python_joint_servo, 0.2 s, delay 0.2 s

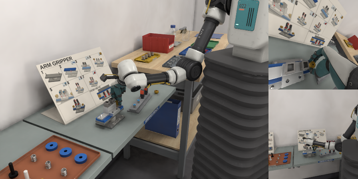R joints 21 1 75 -37 -98 91, 463 -349 75, 0 -1 -100, -11 -99 1, 19, tips 9 27 124, 25 59 125, 6 64 126, -10 42 56, -22 41 51. Torso joints 457. Base. Camera 914 570 591, -47 -78 -41, -86 52 -1
arm.servo_j([0.371, 0.021, 1.304, -0.641, -1.714, 1.591])
arm.gripper.move(0.019)
arm.move_thumb(0.009, 0.027, 0.124)
arm.move_index(0.025, 0.059, 0.125)
arm.move_middle(0.006, 0.064, 0.126)
arm.move_ring(-0.010, 0.042, 0.056)
arm.move_little(-0.022, 0.041, 0.051)
torso.move(0.457)
base.move(0.000, 0.000, 0.000)

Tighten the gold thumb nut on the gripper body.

arm.servo_j([0.371, 0.022, 1.301, -0.640, -1.716, 1.591])
arm.gripper.move(0.039)
arm.move_thumb(0.014, 0.019, 0.124)
arm.move_index(0.024, 0.073, 0.125)
arm.move_middle(0.006, 0.073, 0.126)
arm.move_ring(-0.010, 0.040, 0.062)
arm.move_little(-0.021, 0.039, 0.056)
